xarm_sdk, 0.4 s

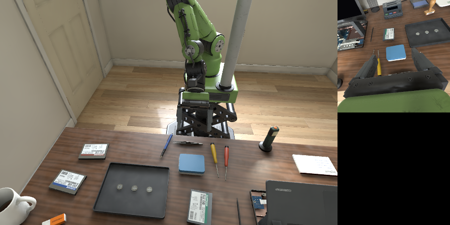R 95 496 124, -1 84 -54, 100 1 0, 94. Camera 133 971 623, 8 -73 -68, -99 -10 -1
arm.set_servo_cartesian([94.7, 495.9, 123.8, 179.9, -57.0, 90.9])
arm.set_gripper_position(850)

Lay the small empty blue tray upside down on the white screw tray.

finish()
